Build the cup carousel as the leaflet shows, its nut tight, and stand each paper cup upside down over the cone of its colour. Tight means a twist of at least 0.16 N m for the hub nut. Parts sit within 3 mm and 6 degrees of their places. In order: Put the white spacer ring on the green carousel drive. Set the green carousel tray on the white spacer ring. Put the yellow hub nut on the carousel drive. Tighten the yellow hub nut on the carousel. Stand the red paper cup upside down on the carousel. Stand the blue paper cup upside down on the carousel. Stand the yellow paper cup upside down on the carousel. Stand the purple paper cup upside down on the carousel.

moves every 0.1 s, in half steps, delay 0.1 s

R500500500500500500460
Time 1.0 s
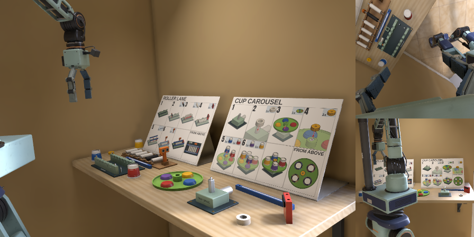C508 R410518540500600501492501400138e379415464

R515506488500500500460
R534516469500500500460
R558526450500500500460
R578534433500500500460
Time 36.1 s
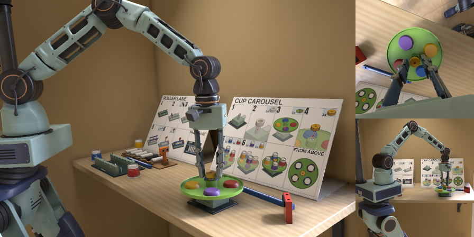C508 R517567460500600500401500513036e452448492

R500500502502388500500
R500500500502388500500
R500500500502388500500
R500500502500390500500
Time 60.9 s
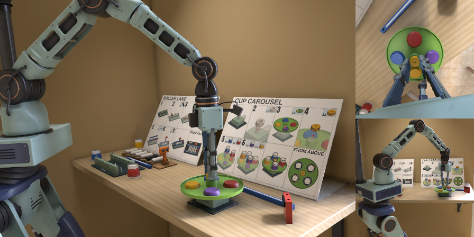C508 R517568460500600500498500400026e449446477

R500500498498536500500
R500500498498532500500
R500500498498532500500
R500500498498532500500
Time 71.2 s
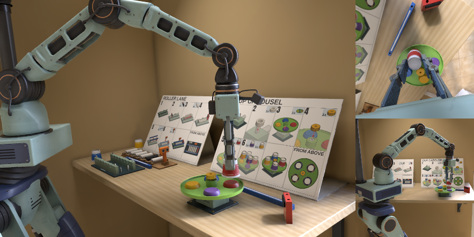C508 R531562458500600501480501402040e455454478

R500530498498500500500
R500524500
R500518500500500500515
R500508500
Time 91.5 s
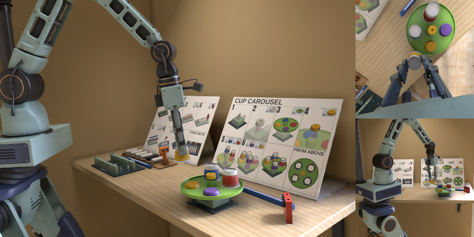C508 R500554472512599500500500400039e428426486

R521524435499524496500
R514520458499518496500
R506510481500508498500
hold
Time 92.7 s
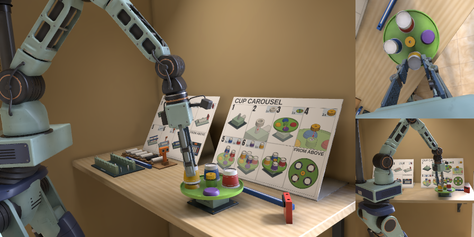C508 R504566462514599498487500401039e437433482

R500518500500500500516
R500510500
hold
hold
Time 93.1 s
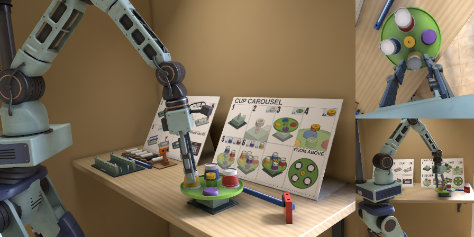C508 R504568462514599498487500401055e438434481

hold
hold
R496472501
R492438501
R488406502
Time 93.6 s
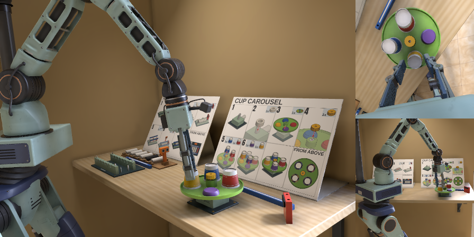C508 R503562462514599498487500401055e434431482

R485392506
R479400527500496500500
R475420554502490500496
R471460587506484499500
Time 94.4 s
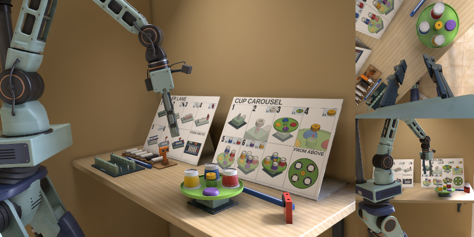C508 R492541494517598507506506400051e412417491

R470506617507480495500
R468506619507478495500
R470506619507478495500
R468508619509480493500
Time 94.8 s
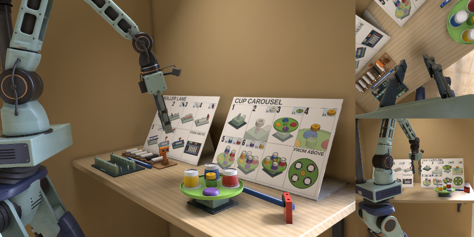C508 R485542520520597514522509403051e408416496

R470508617509480493500
R470506617507480493500
R468508619507480493500
R468508619507480493500
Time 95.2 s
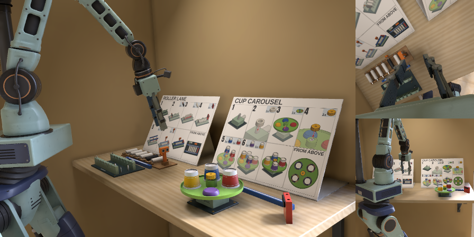C508 R479544546523595522537512408051e407417501

R470506617507480491500
R470506619507480491500
R468508619507480491500
R468508619507480491500
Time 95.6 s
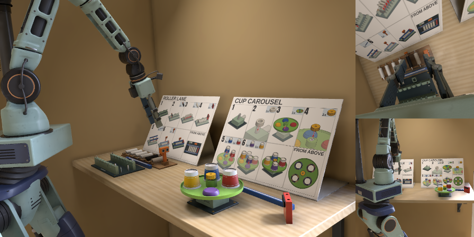C508 R472546573525592529551513415051e409419511

R470506617507480489500
R470506617507480489500
R468508619507480489500
R470508619506482487500
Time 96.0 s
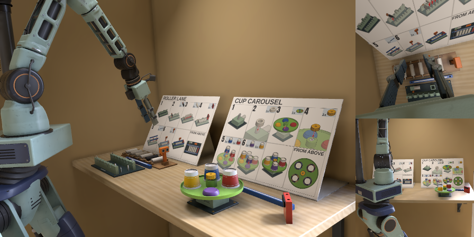C508 R466547599527589537564511424051e409423524

R470506617506482487500
R468506619506482487500
R471508615504482487500
R471512615504482487500
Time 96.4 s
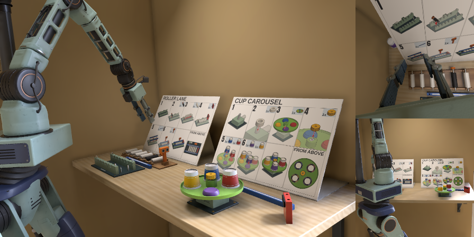C508 R459549625530585544575507434051e404430540

R471518613506484487500
R474526602506484487500
R478532590504486487500
R486532562505488489500
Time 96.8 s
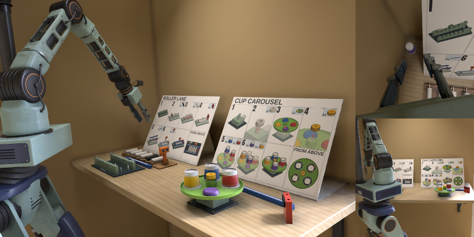C508 R453554648532581549583502444051e399441555

R493524537503492494500
R498512516
hold
R502500498502500500500
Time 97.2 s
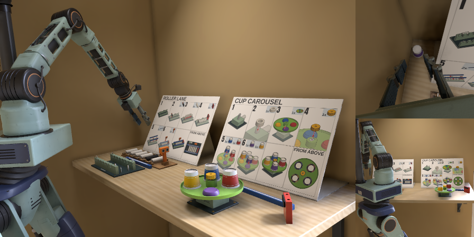C508 R452557654532579552585500447051e398445559

hold
hold
R510518511
R517536522
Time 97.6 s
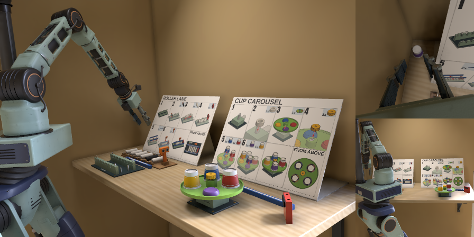C508 R453558654533579552585500447051e399446559

R522548527
R522548529
R522546529
R522546527
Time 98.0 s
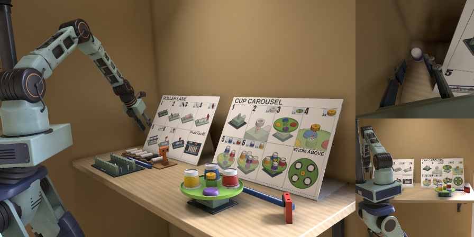C508 R458569661532579552585500447051e404457565

R519540524
R517534520
R514528516
R512526515
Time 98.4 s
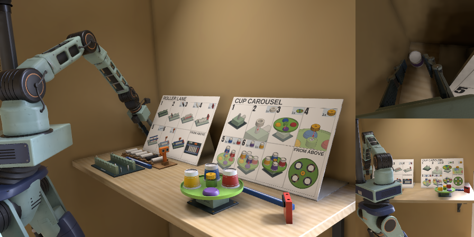C508 R462577665532579552585500447051e407466569

R512524513
R512522511
R509512505
hold
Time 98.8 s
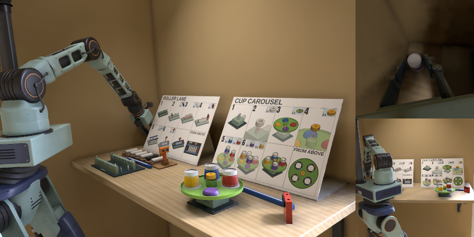C508 R464581667533579552585500447051e409471570

R500500500
R498500500500500500488
hold
hold
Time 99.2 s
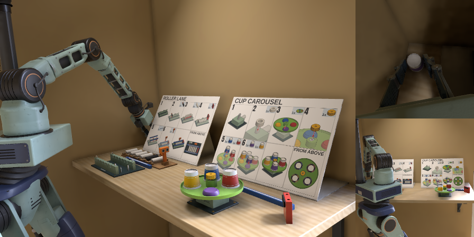C508 R464581667533579552585500447042e409471570

hold
hold
hold
hold
hold
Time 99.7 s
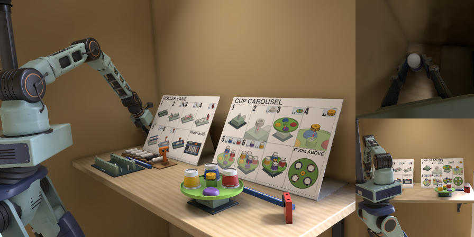C508 R464581667533579552585500447039e409471570

R493482491
R485464480
R480452474
R478452471
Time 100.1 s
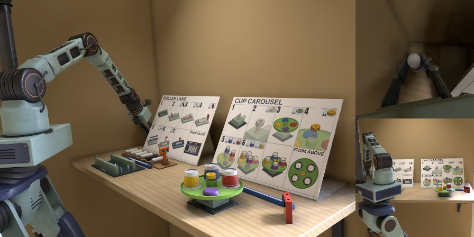C508 R461575664533579552585500447039e407463568

R471440464
R466430456500500500500
R458430447
R452442442
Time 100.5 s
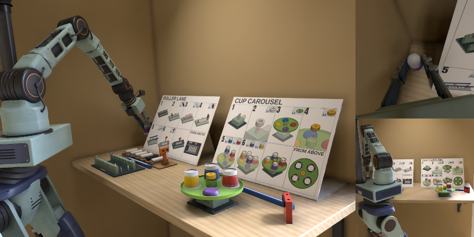C508 R454561654533578553585500447039e400447560

R440456431498500500500
R439468422
R466460412498496500500
R503448403498494500500
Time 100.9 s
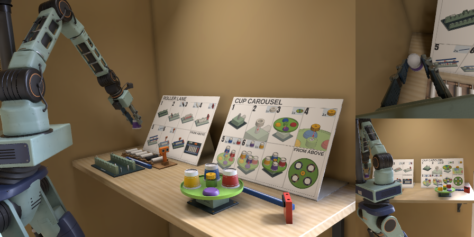C508 R442551638532578553586500448039e390433548

R530454393498492502500
R540470392498492502500
R541486400498494500500
R538496406498494500500
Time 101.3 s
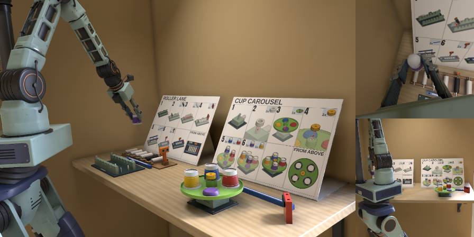C508 R450544614530579554588500453039e400422528

R535500415498494502500
R534498421498494502500
R530500425
R529500429500496500500
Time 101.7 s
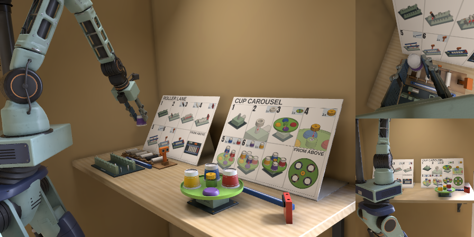C508 R457544596527579555590500456039e410419511

R529500431500494500500
R531502429
R529500431500496502500
R527500432500496502500
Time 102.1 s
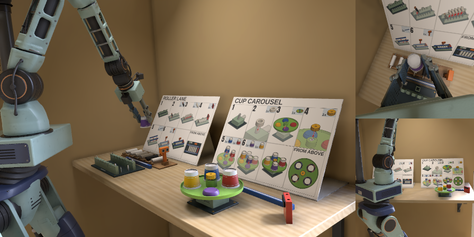C508 R462544580525580555591500460039e418420494

R533500429500496500500
R530500427500496500500
R537498416500496500500
R542498408502494500500e527566343
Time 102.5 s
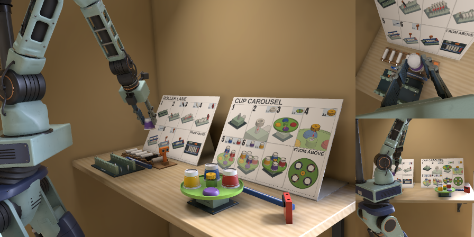C508 R469544563523580555593499462039e425427469

R545498399502494500500
R548500391500494500500
R547500387500494500500
R549500386500494500500
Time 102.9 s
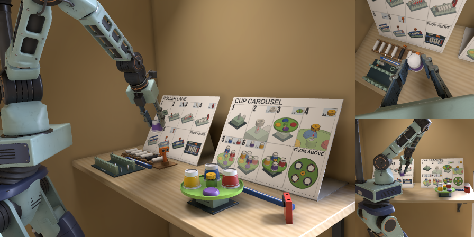C508 R479544540520580557594499467039e423447434

R547502389500494500500
R547502387500494500500
R547502385500492502500
R545504389498492502500e474570455
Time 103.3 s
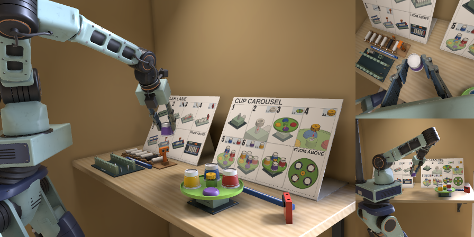C508 R488544514517579559596500473039e415467415

R549504386498494500500e477560467
R547504389500494500500e483546476
R547502387500494500500e492542483
R549502386498494500500e505538491
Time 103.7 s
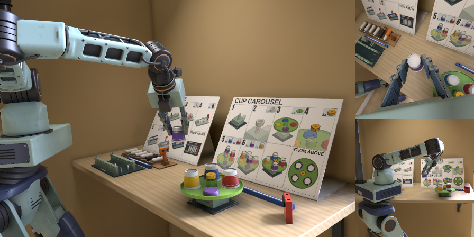C508 R498544489514579560597500478039e410479409

R549504388498494500500e512534496
R548506391498494500500e518528502
R548518391498494500500e529532506
R548532393498494500500
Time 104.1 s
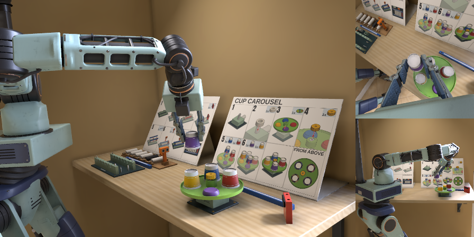C508 R508545464511579561599500483039e414488409

R542548409498494500500
R534558423498494500500
R525554444498496500500
R517542465498498500500
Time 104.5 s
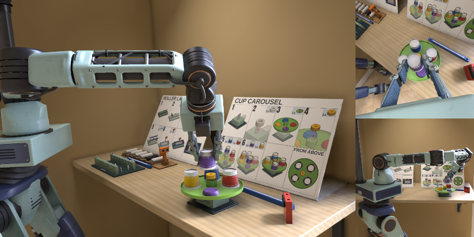C508 R515556446508578562599500488039e422496412

R510524486
R506510497
hold
hold
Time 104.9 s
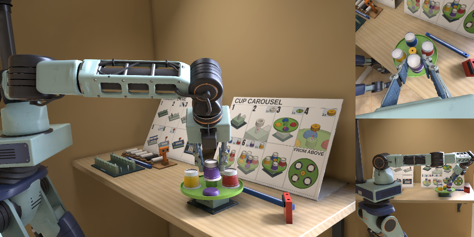C508 R516559444507578562599500488039e424498413

R498518498498500500500
R494536497
R494540499
R496534501e495524497
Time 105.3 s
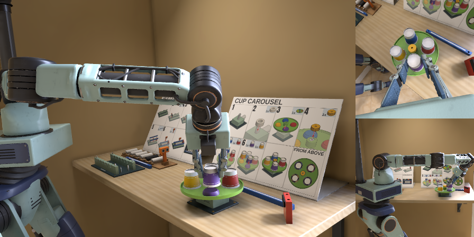C508 R515565444507579561599500488039e423500412

R498528500
R500520500500500500515
hold
hold
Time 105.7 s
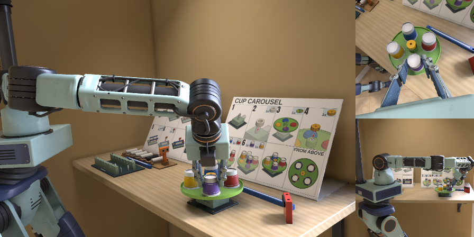C508 R515570444507579561599500488046e423503412

R500500500
hold
hold
R500478484
R496454468498500500500
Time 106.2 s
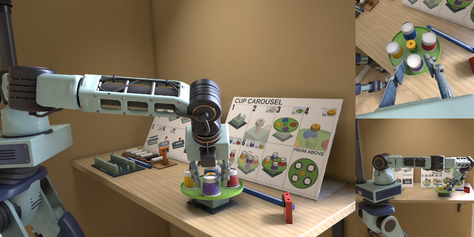C508 R515569444507579561599500488054e423502412

R482434470486500502500
R466426486472500502540
R448422515454498504540e453382494
R434428537443498508540e457362514
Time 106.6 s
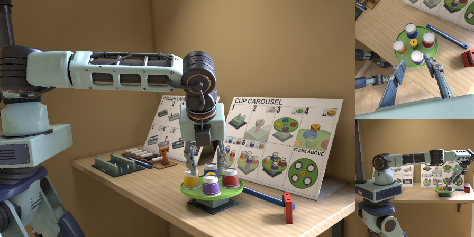C508 R509555439507587548599499488054e416484411

R435438545441500508540e470360534
R441446540446500507540e484376549
R455458528460500505540e494410545
R470472520474500504533
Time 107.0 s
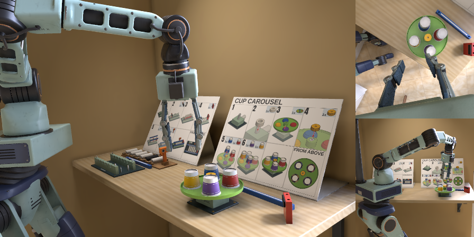C508 R496541448502600508599499488073e411457419

R485486510488500504500
hold
hold
hold
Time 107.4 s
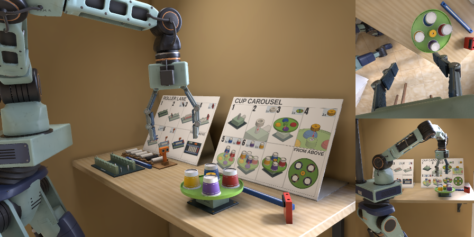C508 R493539450500600500599500488100e412454422

hold
hold
hold
hold
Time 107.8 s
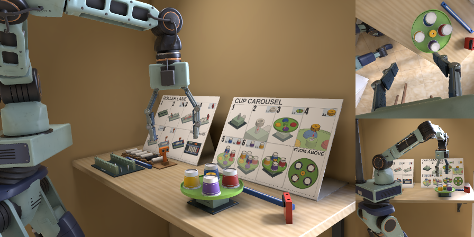C508 R494539450500600500599500488100e412454422

hold
hold
hold
hold
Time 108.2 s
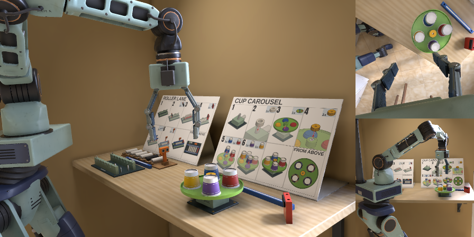C508 R494539450500600500599500488100e412454422

done
